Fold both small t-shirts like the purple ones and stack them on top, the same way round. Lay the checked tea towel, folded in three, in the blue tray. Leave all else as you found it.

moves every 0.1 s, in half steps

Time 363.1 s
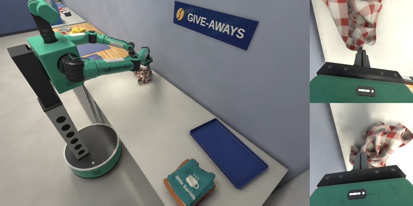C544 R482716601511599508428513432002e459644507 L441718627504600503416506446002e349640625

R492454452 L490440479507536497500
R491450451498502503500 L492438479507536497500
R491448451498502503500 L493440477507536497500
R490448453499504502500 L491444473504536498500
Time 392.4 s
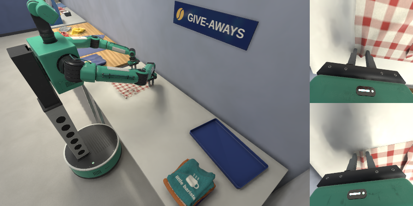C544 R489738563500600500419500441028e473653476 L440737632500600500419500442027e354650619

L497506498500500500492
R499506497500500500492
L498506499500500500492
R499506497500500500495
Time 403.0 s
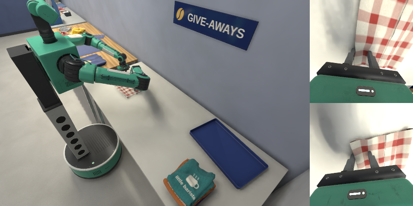C544 R455738547495600496419494442040e476654463 L416737602496600496419494442040e336647629

hold
R500502500500500500492 L500502500500500500492
hold
R498502499501500498492 L497504501500500500492
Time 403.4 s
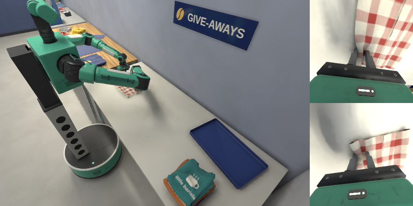C544 R455738547495600495419493442027e476654463 L416737602495600496419494442025e337647629

hold
R499502497500500500492 L496504500501500498492
hold
R498502499500500500494 L496504500500500500495
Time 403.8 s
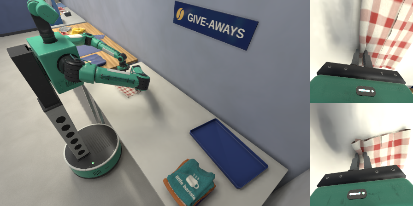C544 R456738547495600496419494442014e476654463 L417737602496600496419495442013e336647629

hold
hold
hold
R497502498500500500495 L497504498500500500495
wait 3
L496504500500500500496
hold
hold
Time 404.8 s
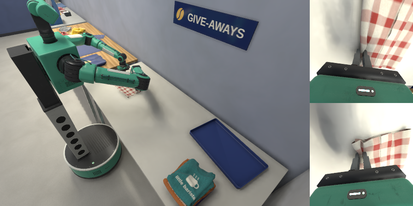C544 R455737547495600496419494442012e476654463 L417737602496600496419495442009e336647629

R498494499 L497496498
R498486499501500498500 L497488498
R497472501 L498474499501500498500
R497462498501500498500 L498462499
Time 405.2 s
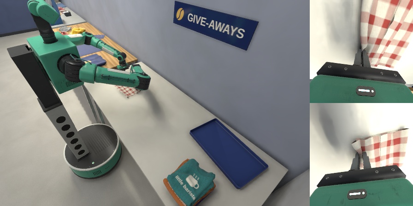C544 R455734548496600497419495442011e477652462 L416734602497600497419495442004e335646630

R497456498501500498500 L497456498501500498497
R498456499501500498500 L497454498501500498500
R498452499501500498500e507474500 L497454498501500498500e497472508
R497450498502500497500e508472498 L498452499502500497500
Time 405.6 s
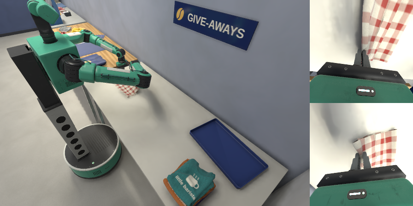C544 R455724547498600498419497442011e478648461 L416724602498600498419497442003e334640632

R495448497 L498450499
R496446495501500498500 L498446496503500499500
R499444494501500498500 L496442495
R499444497501500498500 L499440494501500498500
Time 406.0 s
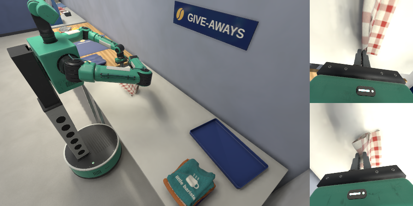C544 R455712547499600499419499442011e480642459 L416712601499600499419499442003e332634633

R499444497501500498500 L499442494501500498500
R501442498501498498500 L502442497501498498500
R512442500501496498500 L508444495501496498500
R523444501500494500500 L515444495500494500500e519472496
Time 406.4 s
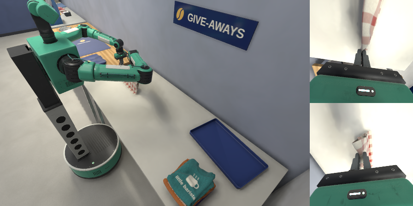C544 R457700547500600500420500440011e481636458 L417700601501600500420501440003e331629634

R534446503500494500500 L524446496500494500500e526470493
R542446505500494500500 L528446497500494500500
R543446506500494500500 L528448497500494500500
R542446505500494500500 L528450497500494500500
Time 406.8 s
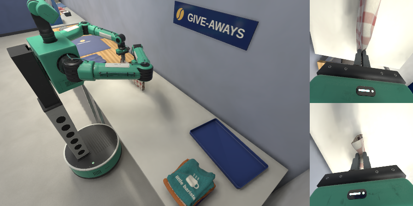C544 R466689548500600500423500436011e482630456 L424689600500600500423500437003e336623633

R542448505498494499500 L528452494500494500500
R544450505498494499500 L528450494500492500500
R548452507501492498500 L530452493500492500500
R551452509501492498500 L536454492500492500500
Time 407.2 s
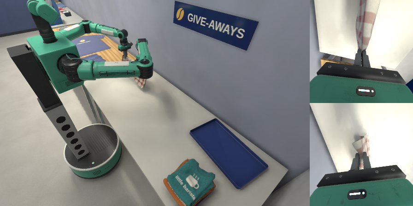C544 R476678550500600500427500432011e483625456 L430679599500600500426500433003e341619630

R551456509500492500500 L538452493501492498500
R550458511500492500500 L535452494501490498500e536472480
R554458513500490500500 L535456494500490500500
R556460512501490498497 L537460495500490500500
